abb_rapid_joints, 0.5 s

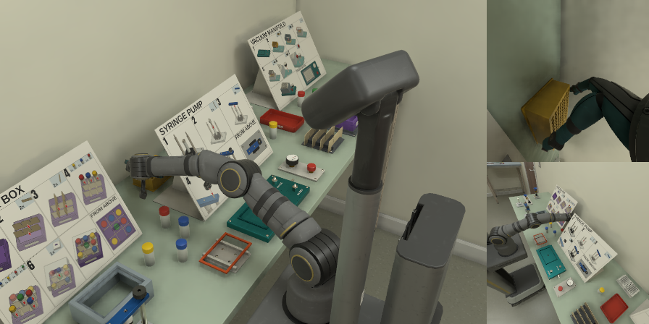R joints 18 62 28 50 -88 46 21, 713 -178 48, 2 -75 -66, 100 3 0, 81, tips 12 -17 100, 17 92 103, 3 96 102. Torso joints 531. Base. Camera -223 799 974, 42 -71 -56, -86 -51 -1
MoveAbsJ [17.8,62.4,28.4,50.2,-88.3,45.5,21.3], vmax, fine, tool0;
g_MoveTo 80.6;
Set_thumb [12.4,-16.5,100.1];
Set_index [17.3,92.4,102.8];
Set_middle [3.3,95.8,102.3];
Set_torso [530.5];
Set_base [0.0,0.0,0.0];

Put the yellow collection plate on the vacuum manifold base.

MoveAbsJ [18.1,64.0,27.4,49.9,-89.5,43.9,22.8], vmax, fine, tool0;
Set_thumb [12.4,-16.2,100.6];
Set_index [18.2,96.6,98.7];
Set_base [0.2,-0.1,0.0];
